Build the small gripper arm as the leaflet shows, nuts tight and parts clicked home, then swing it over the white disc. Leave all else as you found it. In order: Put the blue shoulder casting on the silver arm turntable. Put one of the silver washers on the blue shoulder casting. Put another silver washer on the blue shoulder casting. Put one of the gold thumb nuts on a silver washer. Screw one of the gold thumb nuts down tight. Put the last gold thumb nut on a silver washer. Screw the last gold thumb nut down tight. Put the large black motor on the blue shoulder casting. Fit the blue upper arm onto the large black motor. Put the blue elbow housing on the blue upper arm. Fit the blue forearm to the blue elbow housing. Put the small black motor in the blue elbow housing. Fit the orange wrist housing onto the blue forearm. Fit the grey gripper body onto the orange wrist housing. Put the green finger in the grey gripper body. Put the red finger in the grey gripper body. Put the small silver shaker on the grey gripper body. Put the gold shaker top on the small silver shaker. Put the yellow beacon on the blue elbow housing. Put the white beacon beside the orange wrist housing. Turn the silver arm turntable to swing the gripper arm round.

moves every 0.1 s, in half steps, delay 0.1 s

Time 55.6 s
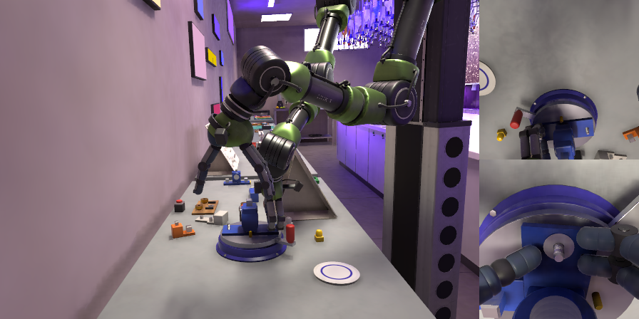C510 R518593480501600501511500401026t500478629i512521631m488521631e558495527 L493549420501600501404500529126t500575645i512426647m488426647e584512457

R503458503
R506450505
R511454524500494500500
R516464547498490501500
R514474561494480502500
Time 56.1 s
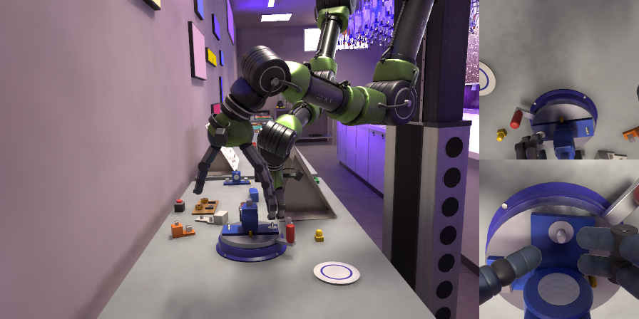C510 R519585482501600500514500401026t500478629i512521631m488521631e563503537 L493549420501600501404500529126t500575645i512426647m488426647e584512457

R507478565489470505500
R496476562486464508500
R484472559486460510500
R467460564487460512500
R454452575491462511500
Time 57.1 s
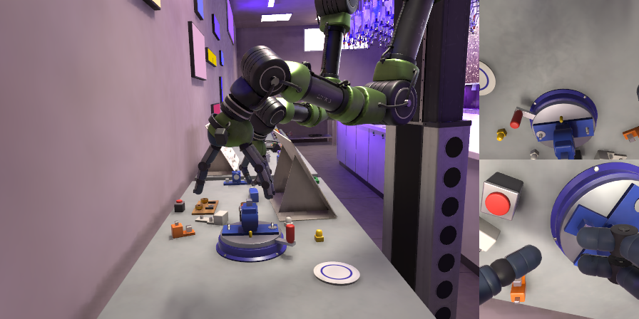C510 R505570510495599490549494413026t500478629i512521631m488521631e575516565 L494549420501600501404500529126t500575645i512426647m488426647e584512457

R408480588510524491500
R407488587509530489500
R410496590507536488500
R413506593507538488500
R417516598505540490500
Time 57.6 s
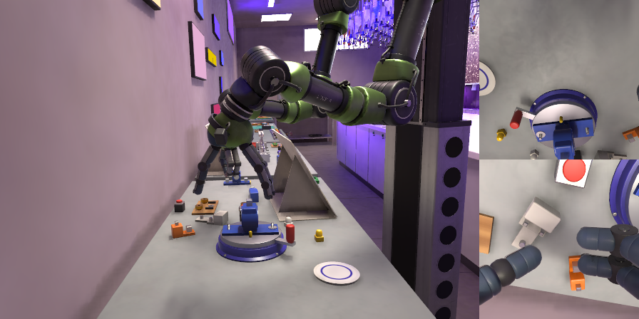C510 R486567528501600495531495405026t500478629i512521631m488521631e565514564 L493549420501600501404500529126t500575645i512426647m488426647e584512457

R422526601506542492500
R428536601506540492500
R439546602505538494500
R450556603506536498500
R466568602505532503500
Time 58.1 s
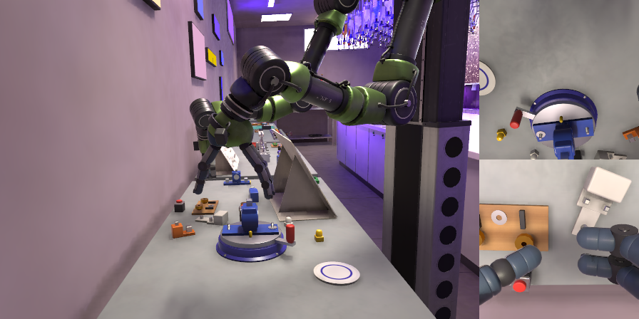C510 R471574548507600498503497400026t500478629i512521631m488521631e549508564 L493549420501600501404500529126t500575645i512426647m488426647e584512457

R481576598506528505500
R495582587504522507500
R503584572503516510500
R506578548
R507566529502506506500
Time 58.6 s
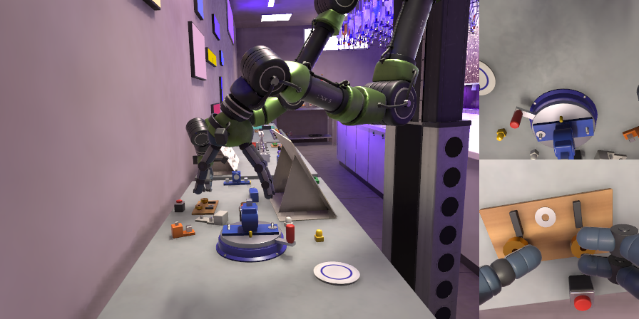C510 R468592567503600499485500401026t500478629i512521631m488521631e543506570 L494549421501600500404500529126t500575645i512426647m488426647e584512457

R504542513501502504500
hold
hold
hold
hold
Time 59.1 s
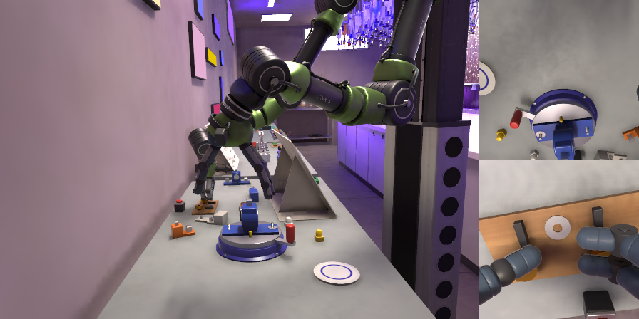C510 R468598568502600500484500401026t500478629i512521631m488521631e541505570 L493549420501600501404500529126t500575645i512426647m488426647e584512457

hold
hold
R502500499
hold
hold
R502498499
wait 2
R502500501t500501500i500499500m500499500
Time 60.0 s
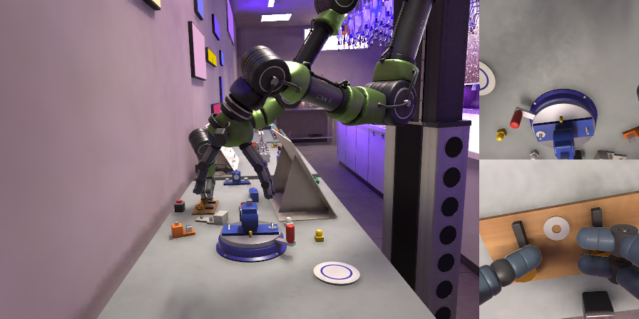C510 R468598568501600500484500401026t500478629i512521631m488521631e541505570 L493549420501600500404500529126t500575645i512426647m488426647e584512457

R504502501t500503499i500497499m500497499
R504506501t500501500i500499500m500499500
R506510500t500503499i500498499m500498499
R507512502t500501500i500499500m500499500
R505512503t500503499i500498499m500498499
R505512503t500499501i500500501m500500501
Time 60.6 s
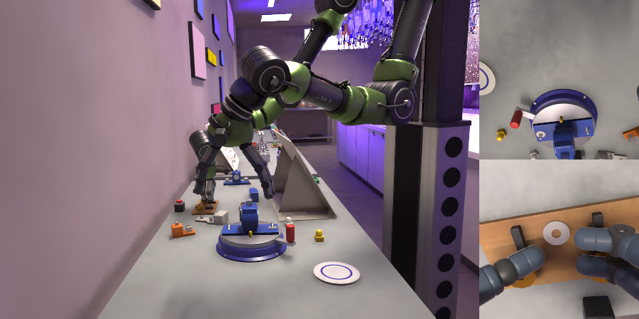C510 R469600568502600500484500401021t500481629i512519630m488519630e540504569 L493549420501600501404500529126t500575645i512426647m488426647e584512457

R505512503t500499501
R507512502
R504512501
R504512501
R502512499
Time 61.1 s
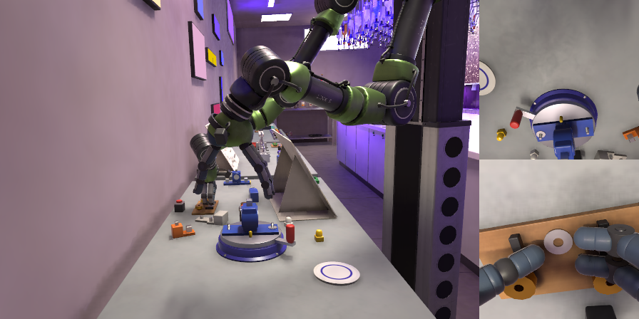C510 R469603568501600500484500401022t500481629i512519631m488519631e539503569 L493549420501600500404500529126t500575645i512426647m488426647e584512457

R502512501
R503510503
R502498501
R505496503
hold
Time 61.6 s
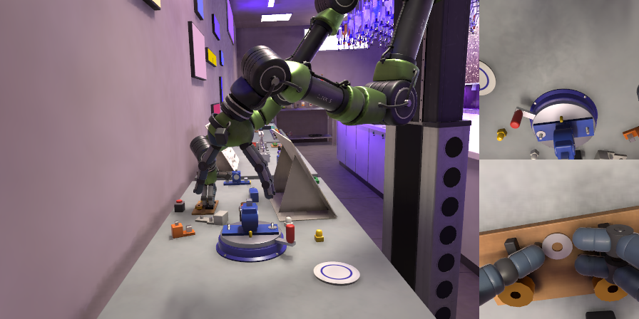C510 R469604568501600500484500401021t500481629i512518630m488519631e537502569 L494549420501600501404500529126t500575645i512426647m488426647e584512457

hold
hold
hold
R502498506m500499500
R500498508t500502499i500498499m500498499
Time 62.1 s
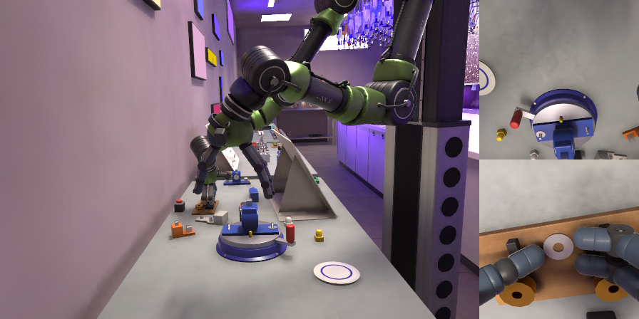C510 R469604568501600500484500401021t500481629i512519631m488519631e538503569 L493549420501600500404500529126t500575645i512426647m488426647e584512457

R500498508t500504498i500497498m500497498
Ri500497499m500497499
Rt500501501i500499501m500499501
Rt500500501i500500501m500499500
Rt500498502m500501501
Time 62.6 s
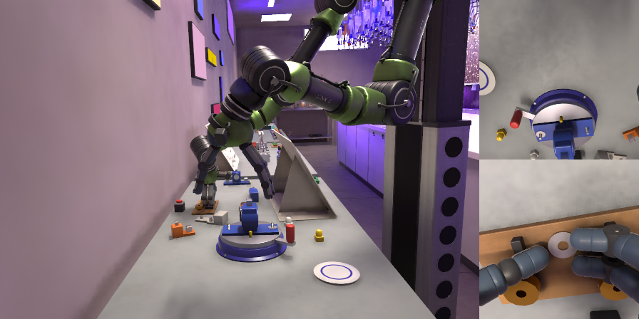C510 R469604569501600500484500401017t500483630i512517631m488516631e538503569 L493549420501600501404500529126t500575645i512426647m488426647e584512457

Rt500499501m500500501
Rm500500501
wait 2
R502498501
hold
R502500501
hold
R502502501
hold
R502502501
Rm500500499
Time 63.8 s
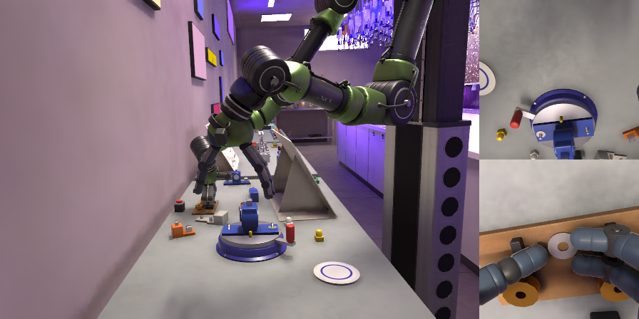C510 R469604569501600500484500401017t500483630i512516631m488516631e537502569 L493549420501600501404500529126t500575645i512426647m488426647e584512457

Ri500499500
hold
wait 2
R505500503
hold
hold
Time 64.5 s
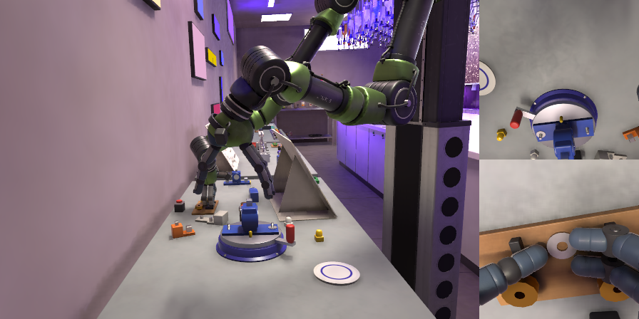C510 R469604569501600500484500401016t500483630i512516630m488516630e537502569 L493549420501600501404500529126t500575645i512426647m488426647e584512457

Rm500500501
Rt500500499i500500501
hold
Rt500504500i500496500m500496500
Ri500495500m500495500
Rt500504501i500495500m500495500
Rt500505500i500495500m500495500
Rt500505500i500494500m500495500
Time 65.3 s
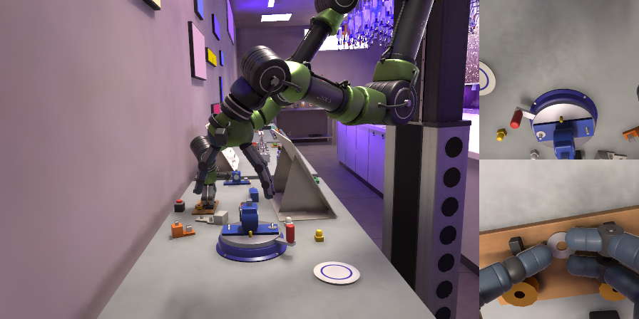C510 R469604569501600500484500401009t500487630i512513631m488512631e537502569 L494549420501600501404500529126t500575645i512426647m488426647e584512457

Rt500505500m500495500
Rt500505500i500494500m500494500
Rt500501499i500499499m500499499
Rt500502498i500499499m500499499
Rt500502498
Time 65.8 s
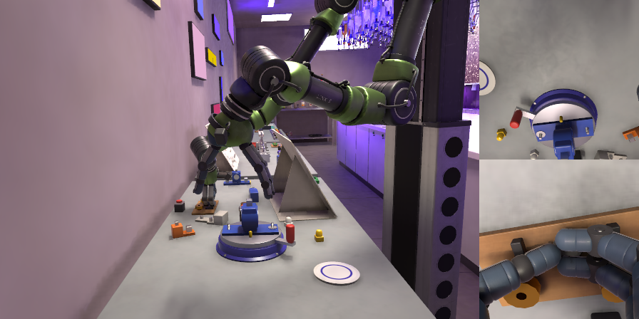C510 R469605570501600500484500401000t500492629i512506630m488506630e537502569 L493549421501600500404500529126t500575645i512426647m488426647e584512457

R502500501t500504498i500498499m500498499
Rt500503499
R502500501
R502502501
hold
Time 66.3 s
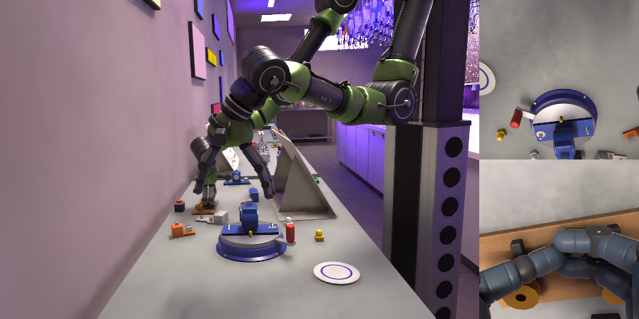C510 R469605569501600500484500401000t500495628i512505629m488505630e537502569 L493549420501600501404500529126t500575645i512426647m488426647e584512457

R502500501i500499500
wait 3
R502502501
hold
R504500501
hold
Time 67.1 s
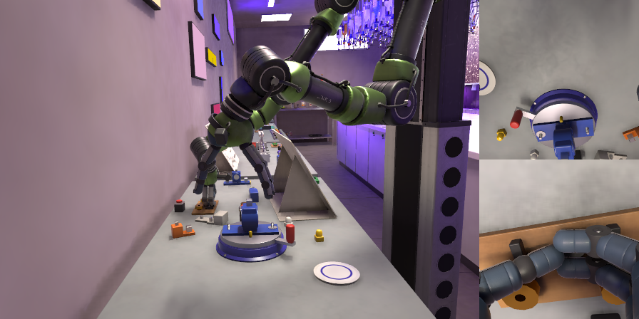C510 R469605569501600500484500401000t500495628i512505629m488505629e536502569 L494549420501600501404500529126t500575645i512426647m488426647e584512457

hold
hold
hold
R502492501
R503488503
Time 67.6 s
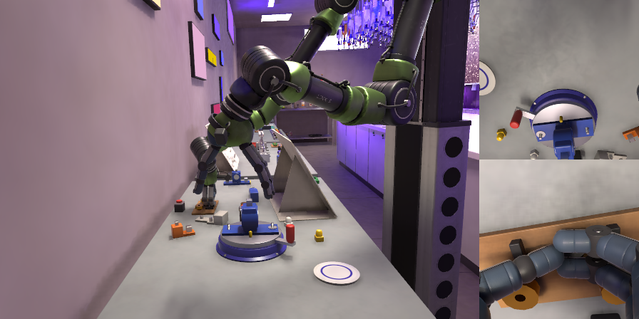C510 R469605569501600500484500401000t500495628i512505629m488505629e537502569 L493549420501600501404500529126t500575645i512426647m488426647e584512457

hold
Rm500498500
hold
hold
R502486499
R503474497t500497500i500503500m500503500
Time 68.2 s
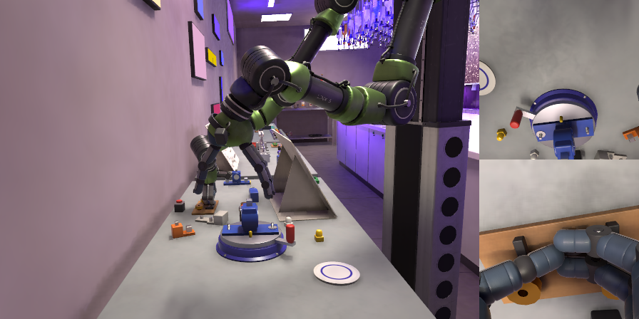C510 R469604570501600500484500401000t500495628i512505630m488504630e538503570 L493549420501600500404500529126t500575645i512426647m488426647e584512457

R504464499t500489501i500510501m500511500
R504462501t500485501i500513501m500512500
R502470501t500486501i500513501m500514501
hold
hold
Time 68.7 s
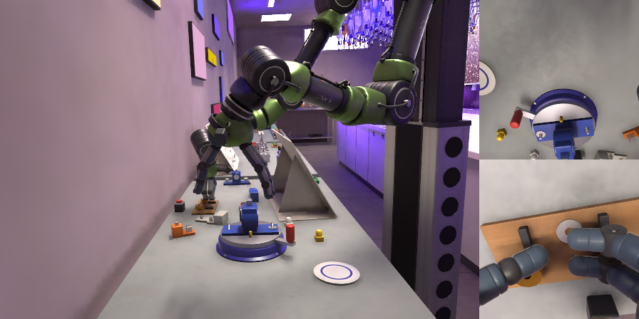C510 R469598569501600500484500401021t500480629i512518631m488517631e543506571 L494549420501600501404500529126t500575645i512426647m488426647e584512457

hold
hold
hold
R502496501500510500500t500501499i500499499m500498499
R502494499500520500500t500503499i500497499m500497499
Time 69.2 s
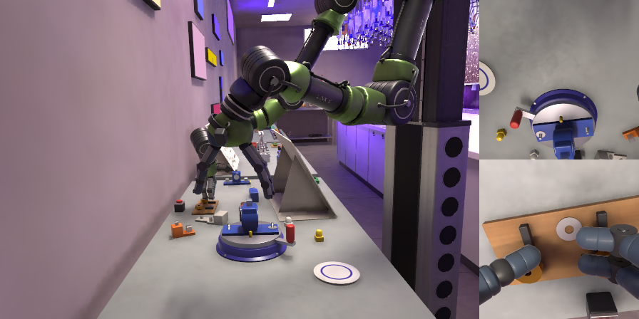C510 R469597569501600500484500401026t500478629i512521631m488521631e543506570 L493549420501600501404500529126t500575645i512426647m488426647e584512457

R501490496500530500500t500501500i500499500m500499500
R500486494500538500500t500502499i500498499m500498499
R500486494500544500500t500499501i500501500m500500501
R500484494500546500500t500500501i500500501
R500486494500546500500t500500501i500500501
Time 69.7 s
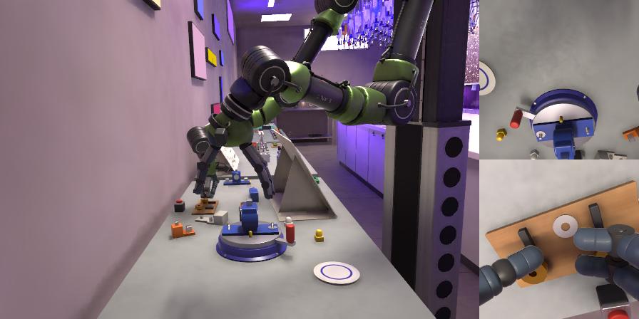C510 R469595568501600500461500408023t500479629i512519630m488519631e538503570 L493549420501600501404500529126t500575645i512426647m488426647e584512457

R503488495500546500500
R501492498500546500500m500500499
R502494501500546500500
R502494501499546498500
R505496503498546499500
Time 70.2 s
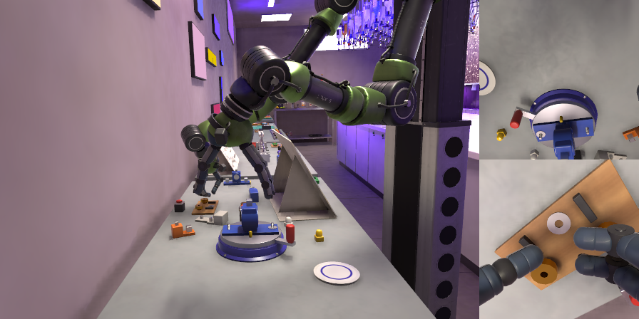C510 R468594567501600500434500425023t500480629i512519631m488519630e532499570 L493549420501600501404500529126t500575645i512426647m488426647e584512457

R502496501498548501500
R504498501500548500500
R502496501500546500500
R504496501500546500500
R504494501500546500500
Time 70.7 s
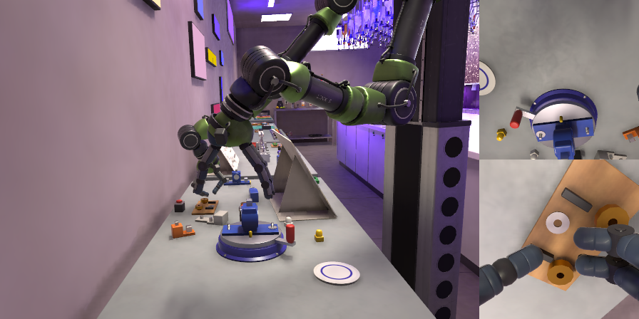C510 R468594567501600499414500449023t500480629i512519631m488519630e528496571 L493549420501600500404500529126t500575645i512426647m488426647e584512457

R504494501500546500500
R504496501498546501500
R505498503498546501500
R502496501498546501500
R502496501499546498500
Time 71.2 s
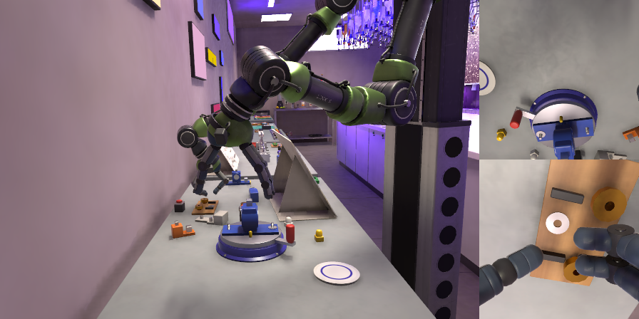C510 R468594567500600499402500479023t500480629i512519631m488519630e526494573 L493549420501600501404500529126t500575645i512426647m488426647e584512457

R502496501499546498500
R504496501500546500500
R504496501500544500500
R506496500498542501500
R504496501498536501500
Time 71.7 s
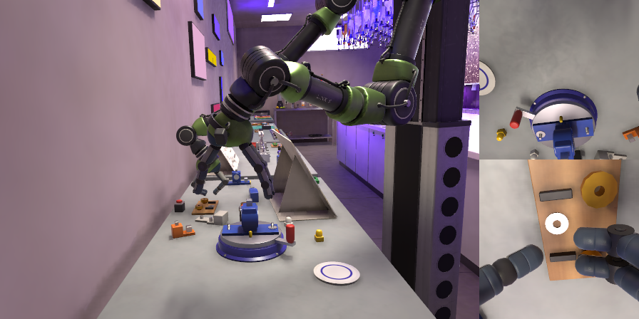C510 R468593567500600499401500515023t500480629i512519631m488519630e526495576 L493549420501600501404500529126t500575645i512426647m488426647e584512457

R506498500498528501500
hold
R502496501500508500500
hold
hold
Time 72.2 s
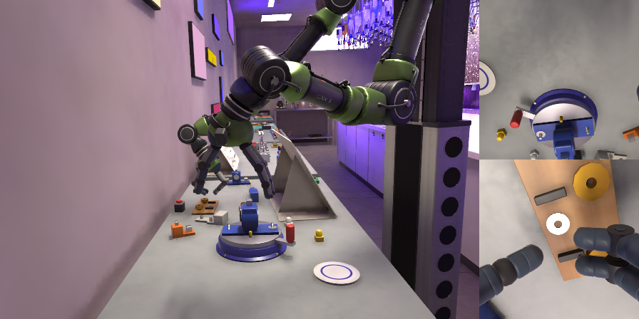C510 R469593567500600498405500530023t500480629i512519631m488519630e528496578 L493549421501600500404500529126t500575645i512426647m488426647e584512457

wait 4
R504498501
hold
hold
L502500501
R504508501e498508499 L502508501e498510499
R504524501e498524499 L502524501e496526499
R504540501e498542499 L502540501e496542499
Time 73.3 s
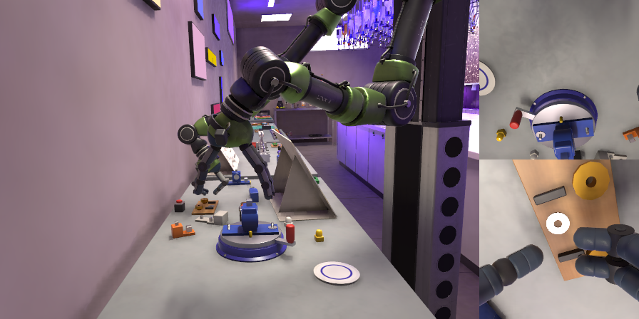C510 R469595567500600498405500530023t500480629i512519631m488519630e528498578 L494551421501600500404500529126t500575645i512426647m488426647e584513457

R502544499e498546499 L502546499e495548497
R502538499e496540499 L502540499e495540497
hold
hold
R504500501
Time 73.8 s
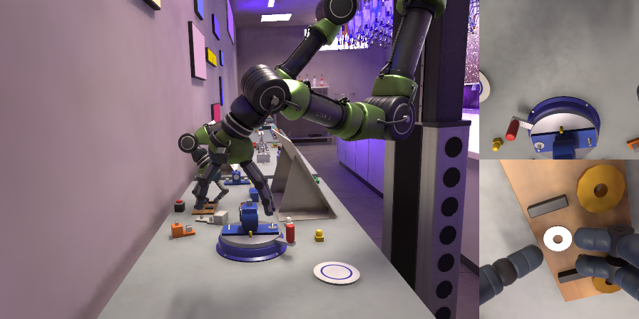C510 R469602567500600498405500530023t500480629i512519631m488519630e528505578 L493558420501600501404500529126t500575645i512426647m488426647e584521457

L502500501
hold
hold
Rt500501500i500499500
R500500500t500501499m500499500
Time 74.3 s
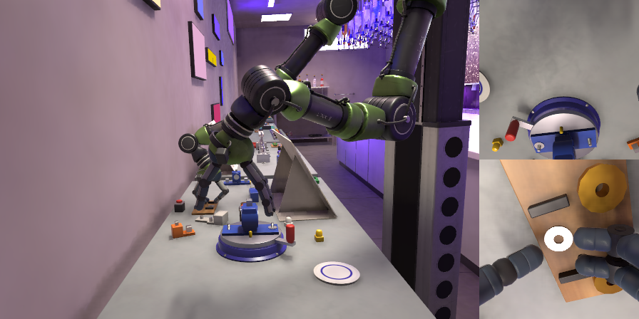C510 R469602567500600498405500530022t500480629i512519631m488519630e528505578 L493558420501600500404500529126t500575645i512426647m488426647e584521457

R496504501t500503498i500497499m500498499
R495506504t500501500i500499500m500499500
R497506503t500503499i500498499m500498499
R501506502t500500501i500501500m500500501
R502506499
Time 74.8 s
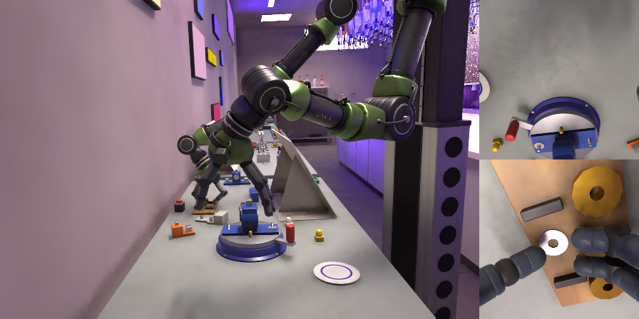C510 R467603567500600498405500530018t500482628i512517630m488517630e524501577 L493558420501600500404500529126t500575645i512426647m488426647e584521457

R504504501
hold
hold
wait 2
Re502506499 L502502501
Re513520500 L502506501
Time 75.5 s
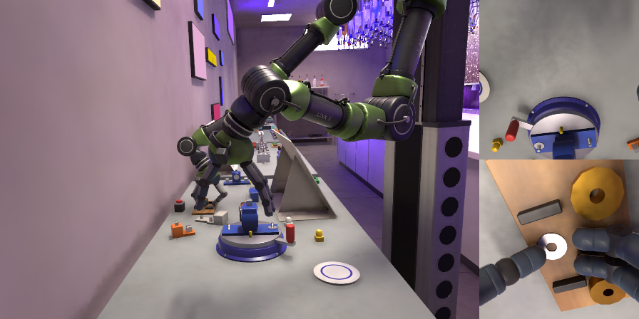C510 R467604567500600498405500530019t500482629i512518630m488518631e522499577 L493558420501600500404500529126t500575645i512426647m488426647e584521457

Re521534500 L502512501
Re521536500 L502514501
Re515530500 L502514501
hold
hold
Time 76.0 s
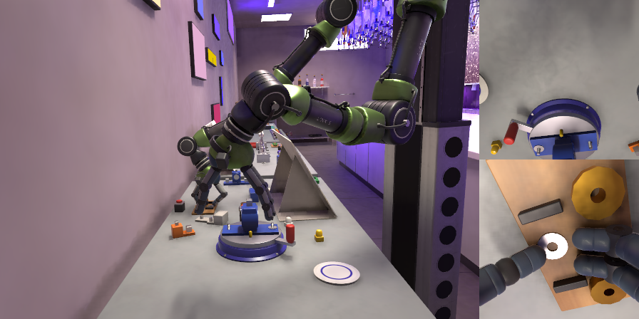C510 R468604567500600498405500530019t500482629i512518630m488518631e527507578 L493561421501600500404500529126t500575645i512426647m488426647e584523457

L502500499
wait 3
R504498499
R506498498
R508498498
hold
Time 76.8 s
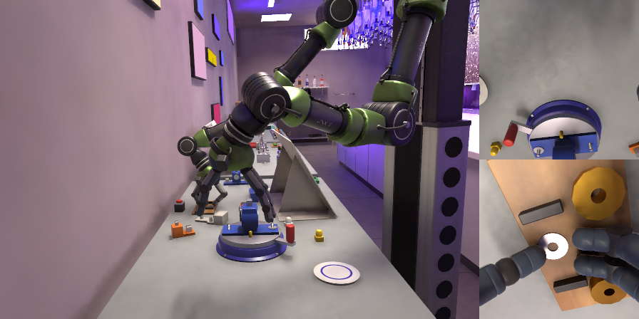C510 R468604567500600498405500530019t500482629i512518630m488518631e527507578 L493561420501600500404500529126t500575645i512426647m488426647e584524457

hold
hold
R502498501
hold
hold
hold
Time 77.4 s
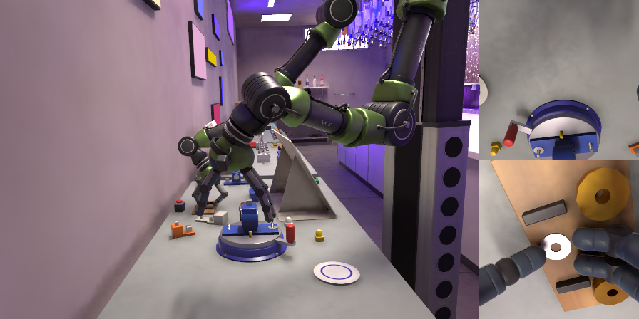C510 R468604567500600498405500530019t500482629i512518630m488518631e527507578 L493561420501600500404500529126t500575645i512426647m488426647e584524457

hold
R504498501
R504500501
R504502501
hold
R502500501
R502502501
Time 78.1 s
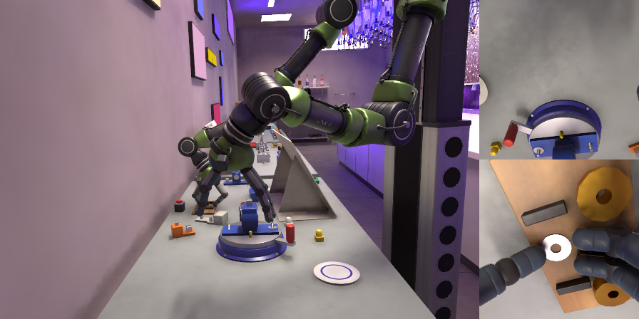C510 R468605567500600498405500530019t500482629i512518630m488518631e527507578 L493561420501600500404500529126t500575645i512426647m488426647e584524457

hold
hold
Rt500499501
hold
hold
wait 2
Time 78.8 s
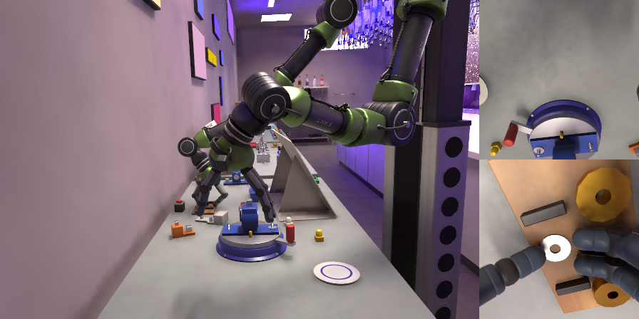C510 R468605567500600498405501530020t500481629i512518630m488518631e526506577 L494561420501600501404500529126t500575645i512426647m488426647e584524457

Rt500499502
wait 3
R504502501499500498500
R504500501499500496500
R502502501498500494500
R502500501
hold
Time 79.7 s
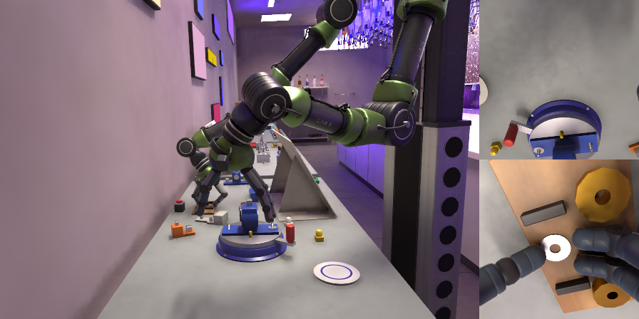C510 R468605567503600498405503530020t500481630i512518630m488518631e521501577 L494561420501600500404500529126t500575645i512426647m488426647e584524457

hold
hold
hold
R504498501
hold
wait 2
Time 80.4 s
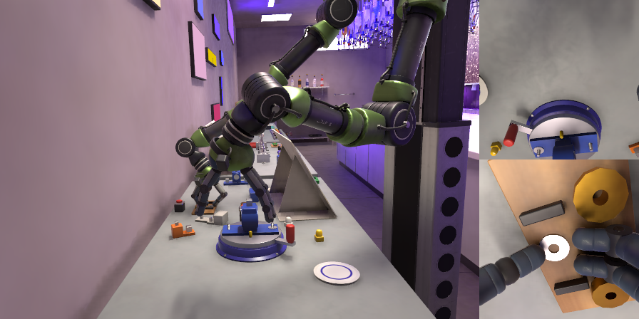C510 R468605567503600498405504530020t500481630i512518630m488518631e521501577 L493561420501600500404500529126t500575645i512426647m488426647e584524457

Rt500501500
Rt500501500
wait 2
Re502506499 L502500501
Re513520500 L502506501
Rt500500499e521536502 L502512501e498512499
Re523540501 L502516501e496516499
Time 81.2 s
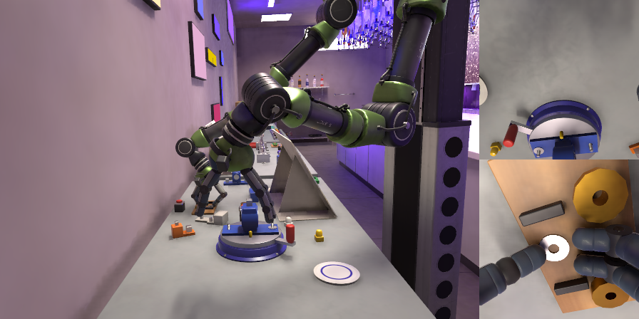C510 R468605567503600498405504530019t500482630i512518630m488518631e522503577 L494562420501600500404500529126t500575645i512426647m488426647e584524457

Re517532501 L502514501
R506498500
hold
hold
hold
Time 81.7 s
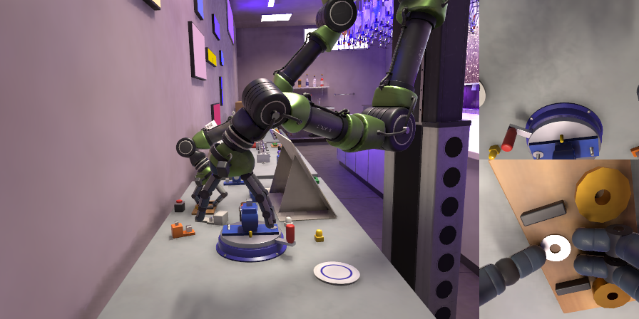C510 R468605567503600498405503530019t500482629i512518630m488518631e526509578 L494564421501600500404500529126t500575645i512426647m488426647e584527457

hold
R502500501499500498500
hold
R502502501499500496500
R502502501498500494500
Rt500500501
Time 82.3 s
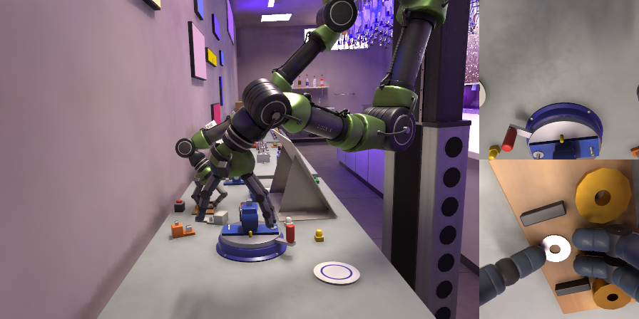C510 R468605567504600497405505530019t500482629i512518630m488517630e524507578 L494564421501600501404500529126t500575645i512426647m488426647e584527457

R504500501i500500501 L500500500
hold
R506498500i500501502
hold
Rm500502502
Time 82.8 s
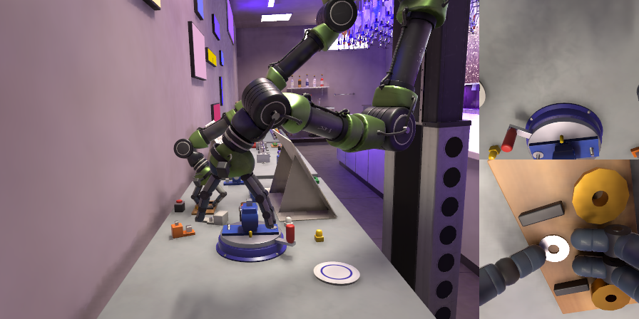C510 R468605567506600497405507530019t500482630i512517630m488517630e520503578 L494564420501600501404500529126t500575645i512426647m488426647e584527457

hold
Rt500499500
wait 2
Rt500505500i500496501m500496501
R504498501
Rt500505500i500495500m500495500
